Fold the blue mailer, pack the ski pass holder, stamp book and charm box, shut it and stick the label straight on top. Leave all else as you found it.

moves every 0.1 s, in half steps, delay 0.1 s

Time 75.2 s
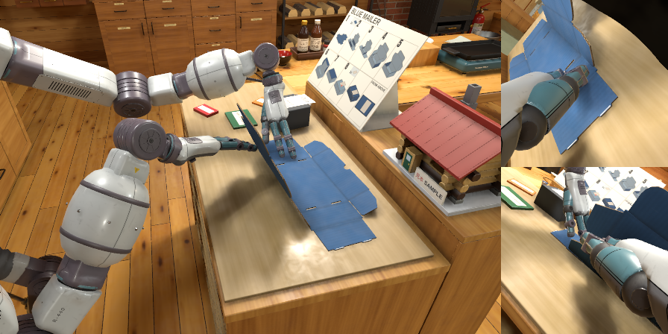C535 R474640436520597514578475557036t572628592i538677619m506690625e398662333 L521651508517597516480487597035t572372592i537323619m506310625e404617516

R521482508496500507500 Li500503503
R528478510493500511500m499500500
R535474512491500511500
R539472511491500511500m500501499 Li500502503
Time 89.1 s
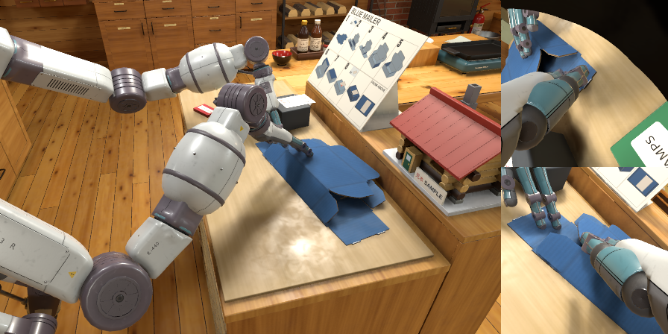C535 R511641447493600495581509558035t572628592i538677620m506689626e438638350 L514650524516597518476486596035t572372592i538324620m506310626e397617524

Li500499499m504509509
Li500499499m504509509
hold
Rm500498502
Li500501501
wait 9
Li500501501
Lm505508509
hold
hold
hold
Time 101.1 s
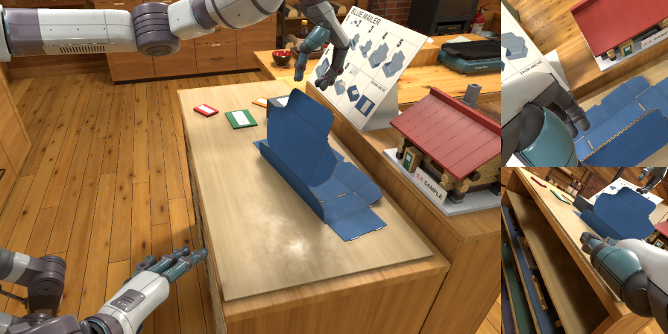C535 R459648343514595527544469584035t572628592i538677620m506690626e354589237 L537582457464592486414461466050t521477653i529407655m506407655e436563499

L507508489
hold
hold
hold
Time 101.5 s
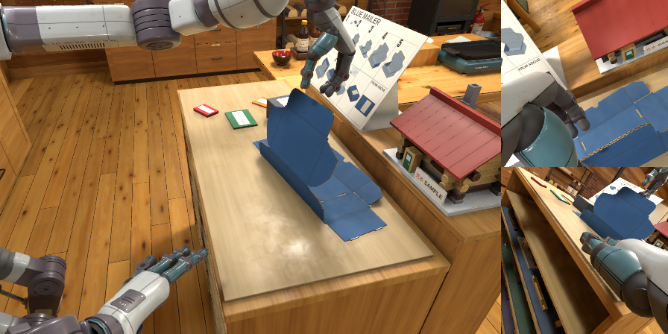C535 R459649343514595527544469584035t572628592i538677620m506690626e354589237 L539583453465592483417461460050t521477653i529407655m506407655e437560497

hold
hold
R498498499
hold
hold
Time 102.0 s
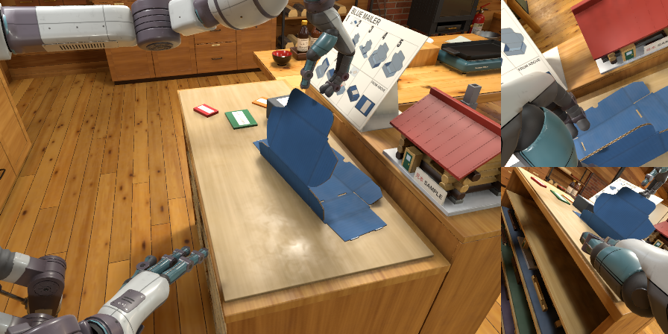C535 R459648343514595527544469584035t572628592i538677620m506690626e354589237 L539584453465592483417461460050t521477653i529407655m506407655e437560497

hold
L497510497t500498500i500503500m500502500e498502507
L494520495t500494500i500507500m500505500e494502514
R500500500 L490532495m500506500e491504519
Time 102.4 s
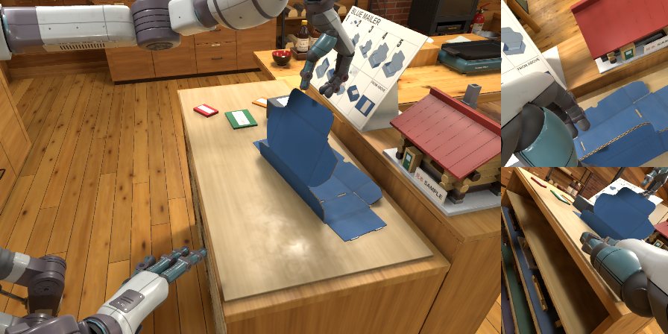C535 R459648343514595527544469584035t572628592i538677620m506690626e353590237 L538585453465592483417461460048t521477653i529408655m506408655e436560498

L488536493t500495500i500505500m500506500e491512517
L485544492i500504499m500501499e490524516
L485542492t500492498i500507498m500503499
L488532495t500498500i501500500m500501500
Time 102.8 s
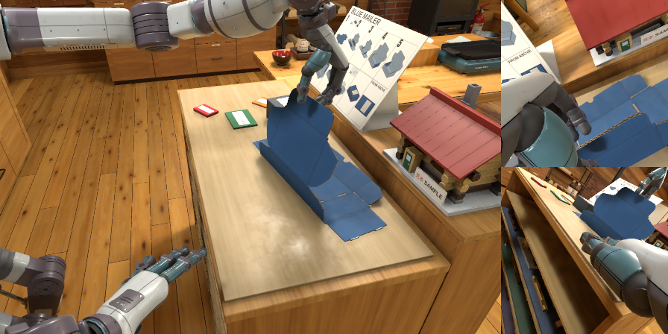C535 R459648343514595528544469584035t572628592i538677620m506690626e353589237 L535594451465592483417461460034t521470653i529417654m506414654e434564502

L491520497t500497499i500501500m500502500
L495510497t500502501i500497501m500500501
hold
hold
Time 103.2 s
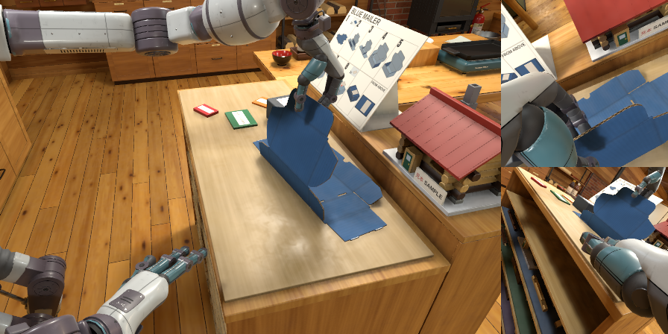C535 R459648343514595528544469584035t572628592i538677620m506690626e353589237 L534597451465592483417461460032t521468653i530416655m506415655e433566503

Lt500501500
Lt500498500i500502500m500503500
Lt500494500i500506500m500506500
Lt500495500
Lt500495500i500506500m500506500
Lt500496500i500506500m500506500
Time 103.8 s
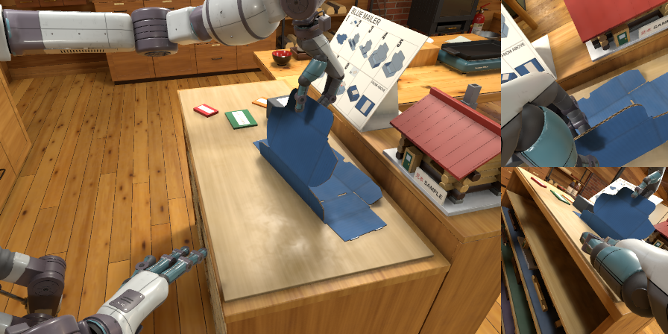C535 R459648343514595527544469584035t572628592i538677620m506690626e353589237 L534597451465592483417461460025t521465653i529420655m506419655e433566503

Lt500496500i500506500m500506500
Lt500496500i500506500m500506500
Lt500496500i500506500m500506500
Lt500496500i500506500m500506500
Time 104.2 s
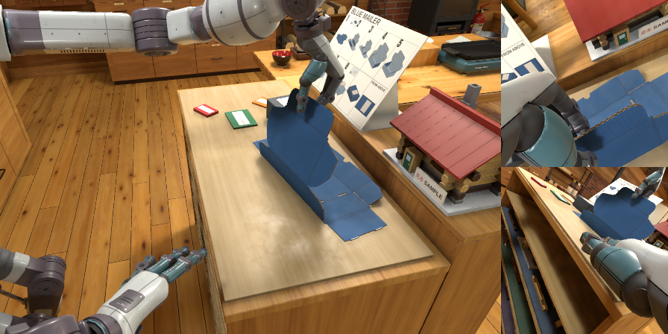C535 R459648343514595527544469584035t572628592i538677620m506690626e353589237 L534597451465592483417461460013t522460653i529427655m506426655e433566503

Lt500495500i500507499m500506499
Lt500495500m500505499
Lt500495500
Lt500497499m500501499
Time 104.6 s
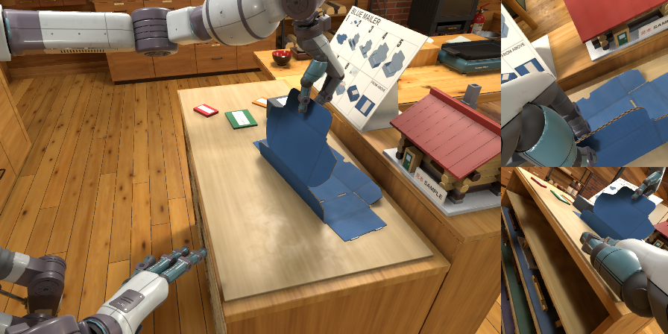C535 R459648343514595527544469584035t572628592i538677620m506690626e353589237 L534597451465592483417461460002t522456654i529434655m506433655e433566503

Lt500491497i500506498m500503499
Lt501485494i500510496m500505497
Lt501483494i500511495m500506497
Li499512495m501506497
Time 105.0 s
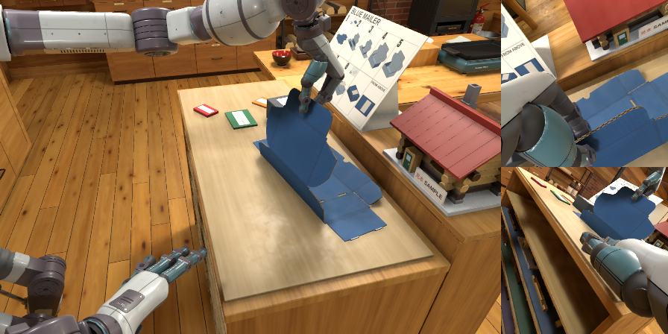C535 R459648343514595527544469584035t572628592i538677620m506690626e353589237 L534597451465592483417461460000t522453653i530435654m506434654e433566503

hold
hold
L500488500
L498476499
L497462497
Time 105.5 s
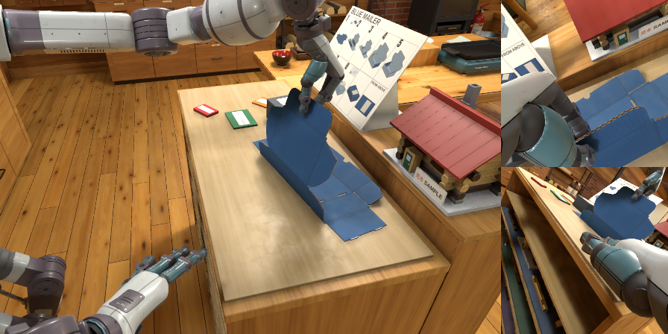C535 R459648343514595527544469584035t572628592i538677620m506690626e353589237 L534595451465592483417461460000t522453653i529435654m507435654e434565503

L494456495
L489458491500502500500
L485466486500508500500
L480480481501516502500
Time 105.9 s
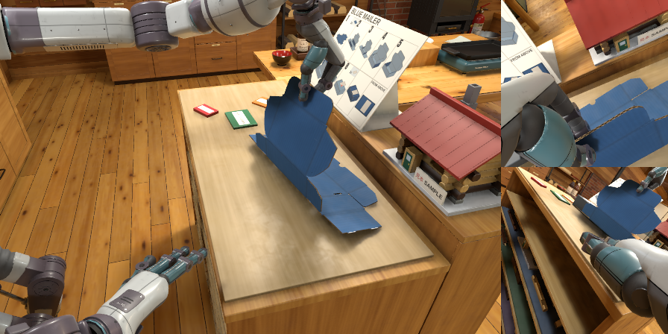C535 R459648343514595527544469584035t572628592i538677620m506690626e353589237 L533588450465592483417461461000t522453653i529435654m507435654e434562503

L477488478501522502500
L472496475500524500500
L467496474498524501500e493504517
L462498472498522501500
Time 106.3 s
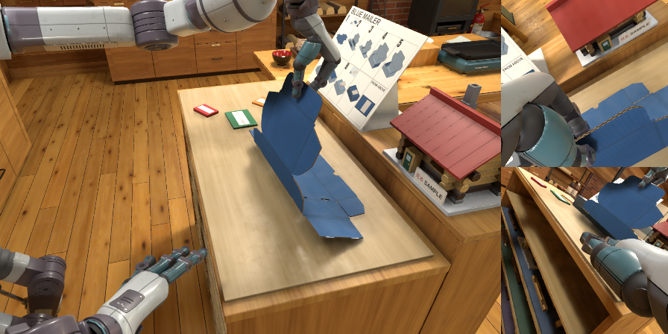C535 R459648343514595528544469584035t572628592i538677620m506690626e353590237 L527585445463592490411462475000t521453653i529435654m507435654e433562505

L464496471501520502500
L473496473501516502500
L484498480499510502500
L493502490498506501500
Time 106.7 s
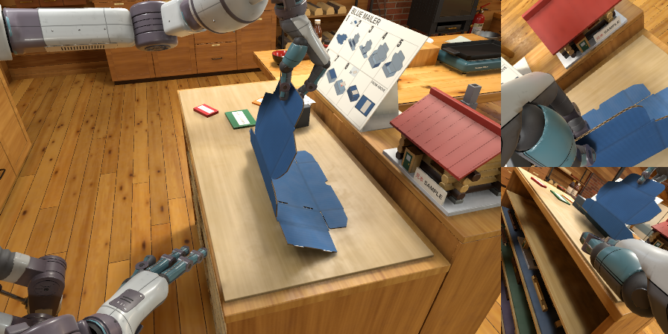C535 R459648343514595527544469584035t572628592i538677620m506690626e353590237 L521584440462592495409461485000t521453653i529435654m507435654e433563506

hold
hold
L500498500
hold
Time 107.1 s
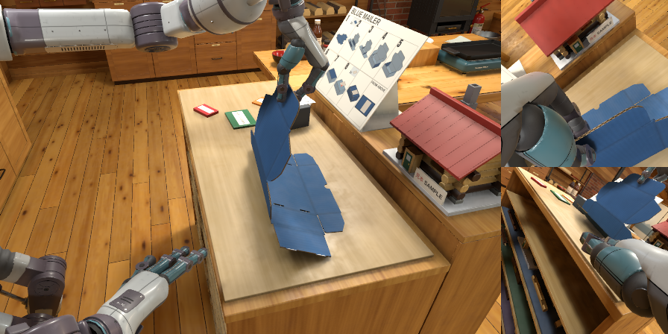C535 R459648343514595527544469584035t572628592i538677620m506690626e353590237 L520585439462592495409461488000t521453653i529435654m507435654e433564506

hold
L497502497500508500500
L493502496500516500500t502484495i500511496
L488502493500526500500
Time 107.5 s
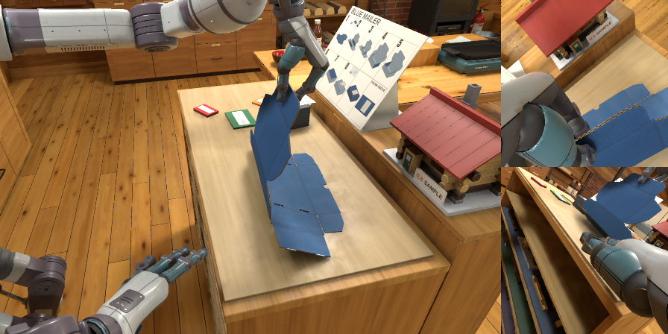C535 R459648343514595527544469584035t572628592i538677620m506690626e353590237 L520584438461592496408461490000t521453653i529435654m507435654e433564506

L487502491500532500500
L486502489500536500500
L488500489500536500500
L489500491500536500500
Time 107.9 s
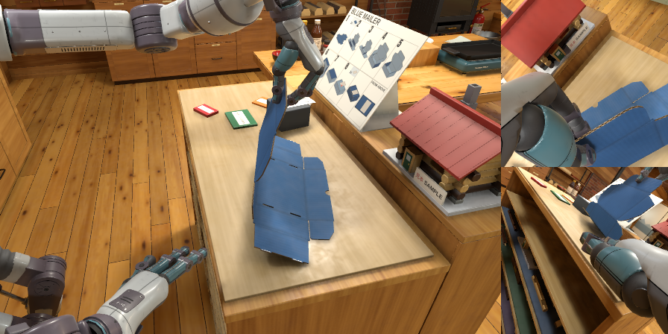C535 R459648343514595527544469584035t572628592i538677620m506690626e353590237 L517585437462592504408461510000t522453653i529435654m507435654e432565507

L489500493501534502500
L492502494499534502500e500496500
L494502493498536501500
L496502493500536500500
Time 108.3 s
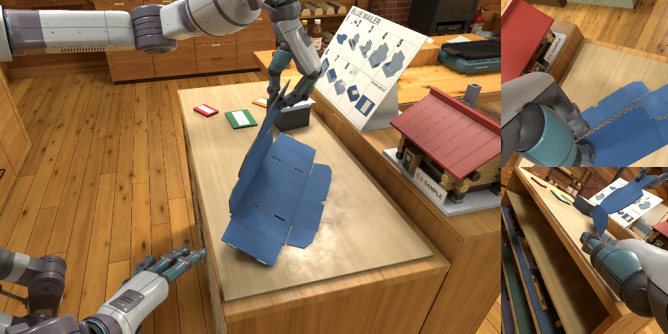C535 R459648343514595527544469584035t572628592i538677620m506690626e353590237 L515585436464592514414461533000t522453653i529435654m507435654e432565506

L496500493500536500500
L500500492500536500500
L502500493500534500500
L502500493501534502500
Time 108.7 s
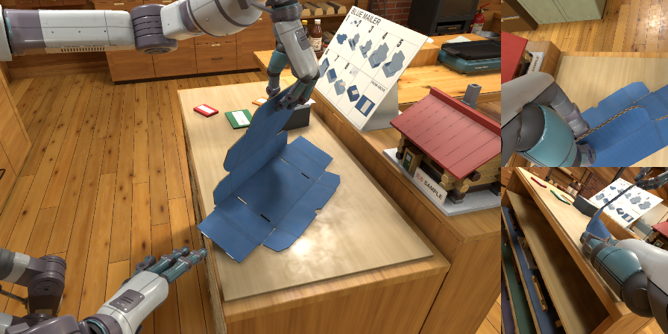C535 R459648343514595527544469584035t572628592i538677620m506690626e353590237 L514585435469592523425461554000t522453653i529435654m507435654e433565505

L503500495501536502500
L505500494500536500500
L505500494500536500500e505490490
L505500494500534500500e505478494
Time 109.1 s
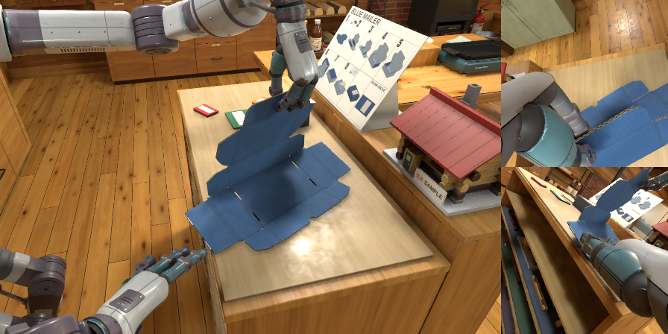C535 R459648343514595527544469584035t572628592i538677620m506690626e353590237 L515586434475592530442461571000t522453653i529435654m507435654e434565502

L504502493500534500500t503483494e503470497
L504502493500536500500e504476493
L506500492500536500500
L506502492500536500500
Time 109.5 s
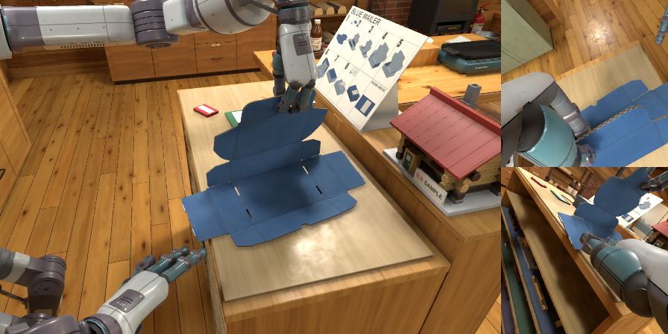C535 R459648343514595527544469584035t572628592i538677620m506690626e353589237 L517586432486592536465461585000t522453653i529435654m507435654e435559500

L506502492500534500500
L506500492500536500500
L506500492501536502500
L506500492501536502500e507478483
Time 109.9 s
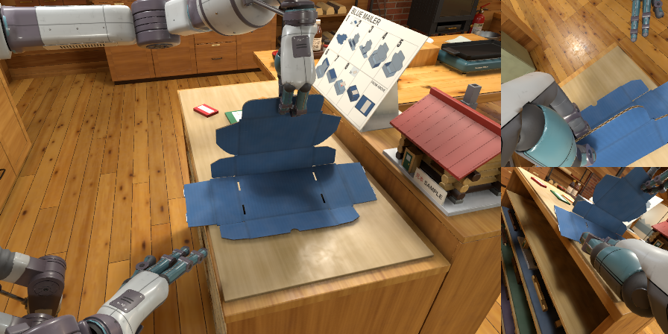C535 R459648343514595527544469584035t572628592i538677620m506690626e353589237 L518586431494592538485461591000t522453653i529435654m507435654e437559497

L506500492500534500500e505466490
L508498491500534500500e506472486
L509500489500536500500e508486477
L509502487500536500500
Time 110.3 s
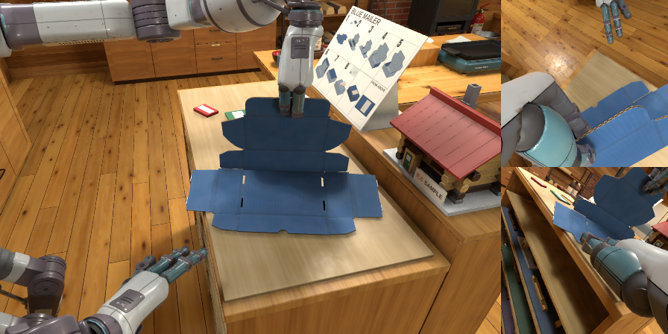C535 R459648343514595527544469584035t572628592i538677620m506690626e353589237 L520586429504592539509461592000t522453653i529435654m507435654e438554494

L511498486502536499500
L509500487502536499500e508480477
L509500489500534500500e506470479
L509498489500534500500e506476477
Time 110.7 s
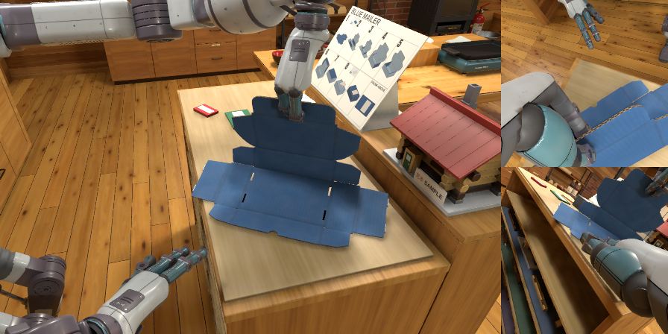C535 R459648343514595527544469584035t572628592i538677620m506690626e353590237 L523586426514592537533461586000t522453653i529435654m507435654e440552488

L511498488500536500500e507484473
L513506488500536500500
L514502485502536499500
L513500481502536499500
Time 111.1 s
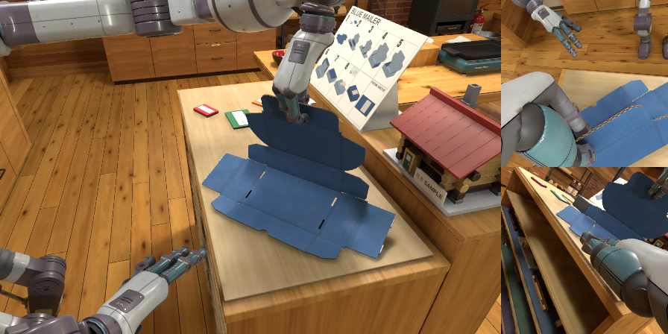C535 R459648343514595527544469584035t572628592i538677620m506690626e353590237 L525587424523592531554461575000t522453653i529435654m507435654e441549483

L513500480502536499500e506480465
L513500480500534500500e505468467
L513500480500534500500e503464468
L513504480500536500500e502468466
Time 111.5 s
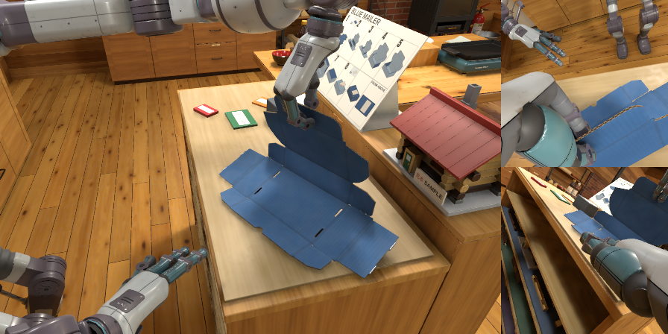C535 R459648343514595527544469584035t572628592i538677620m506690626e353590237 L529587419531592524573461557000t522453653i529435654m507435654e443543474

L513510480502536499500e500474466
L515512479502536499500e502478466
Re500500500 L513518481500534500500e503490468
L509518483500528500500
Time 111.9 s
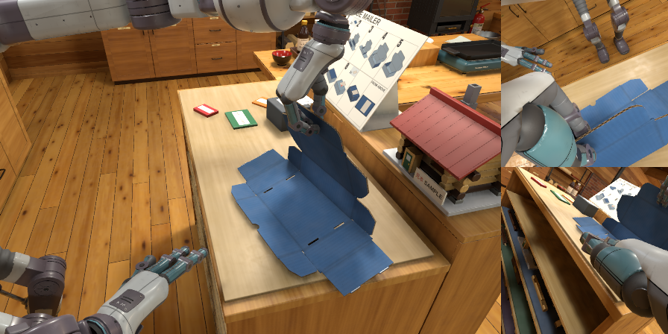C535 R459648343514595527544469584035t572628592i538677620m506690626e353590237 L532589415536592516584461538000t522453653i529435654m507435654e444539468

L509506487499520498500
L502514493
hold
hold
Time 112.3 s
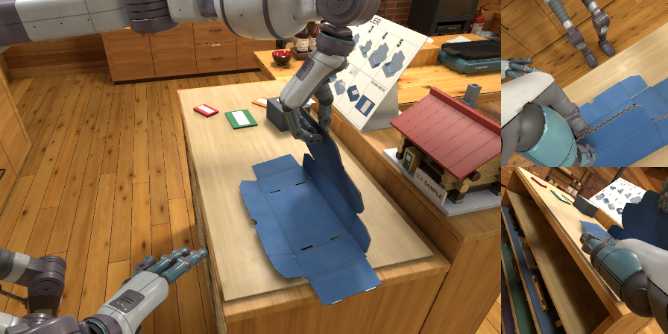C535 R459648343514595527544469584035t572628592i538677620m506690626e353589237 L533592412538592510589461525000t522453653i529435654m507435654e444540464

hold
hold
hold
L501500502
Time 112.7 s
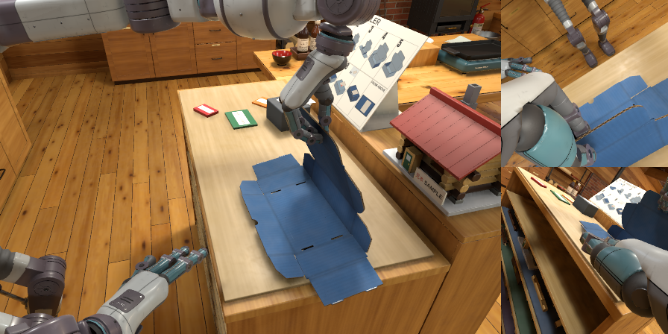C535 R459648343514595527544469584035t572628592i538677620m506690626e353589237 L533591412538592511588461525000t522453653i529435654m507435654e444540464

hold
hold
hold
L500504500
L500506500499500502500
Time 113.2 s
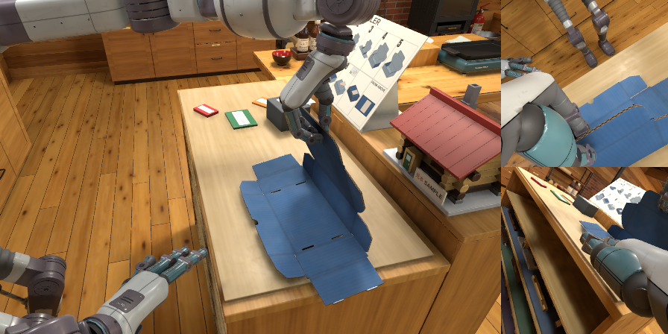C535 R459648343514595527544469584035t572628592i538677620m506690626e353589237 L533591412538592511588461525000t522453653i529435654m507435654e444540464

L502510501499500504500
L502514501499500504500
L504516501499500504500
L504514501
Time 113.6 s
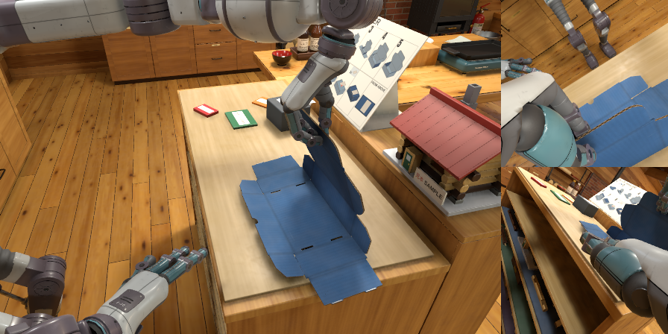C535 R459648343514595527544469584035t572628592i538677620m506690626e353589237 L534593412536593510589463526000t522453653i529435654m507435654e444541462

L502510501499500502500
L501506502
hold
hold
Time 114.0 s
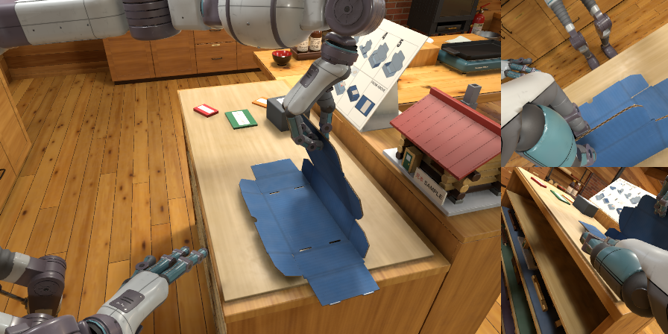C535 R459648343514595527544469584035t572628592i538677620m506690626e353589237 L534596413534594509590465526000t522453653i529435654m507435654e445543460

L500500500501500502500t502488496i500509497m500504499
Lt501496499i500503499m500501500
Lt500501500i500499500m500499500
hold
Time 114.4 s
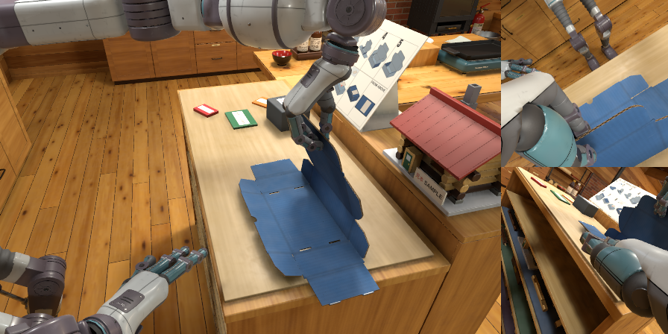C535 R459648343514595527544469584035t572628592i538677620m506690626e353589237 L534596413533594509590466526000t522454653i529435655m507434655e445543459

Li500499500
Lt500500499i500499500m500499500
Lt500503500i500497500m500497500
Lt500507500i500490500m500491500
Lt500510500i500488500m500489500
Lt500511500i500487500m500487500
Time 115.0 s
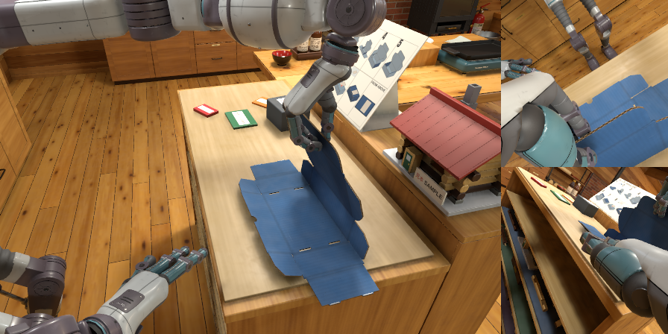C535 R459648343514595527544469584035t572628592i538677620m506690626e353589237 L534596413533594510590466526008t522458653i529430655m507430654e445543459

Lt500511500i500489500m499488500
Lt500511500i500489500m499488500
Lt500511500i500489500m500489500
Lt500512500i500489500m500489500
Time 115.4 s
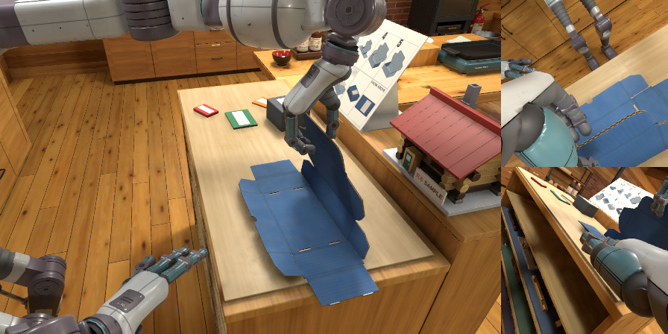C535 R459648343514595527544469584035t572628592i538677620m506690626e353589237 L534596413533594510590466526040t522473653i529413655m506413654e445543459

Lt500508500i500492500m500492500
Lt500504500
hold
hold
